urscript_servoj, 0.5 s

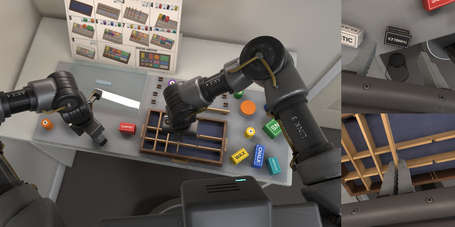R joints 91 -9 -124 97 -56 -2 28, 415 14 74, 0 0 -100, -25 -97 0, 3. L joints 93 43 -119 115 -64 -9 -66, 442 303 113, 0 0 -100, -71 -70 0, 70. Torso joints 815. Base. Camera 103 57 1113, 35 -2 -93, -8 -100 -1
servoj([1.5939, -0.1522, -2.1631, 1.6850, -0.9773, -0.0394, 0.4944]) # right
rq_move(247) # right
servoj([1.6274, 0.7501, -2.0790, 2.0123, -1.1218, -0.1562, -1.1478]) # left
rq_move(93) # left
set_torso([0.815])
set_base([0.000, 0.000, 0.0000])

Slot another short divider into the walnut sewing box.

servoj([1.5841, -0.1549, -2.1688, 1.6759, -0.9729, -0.0457, 0.4908]) # right
rq_move(255) # right
set_base([0.000, 0.000, -0.0002])
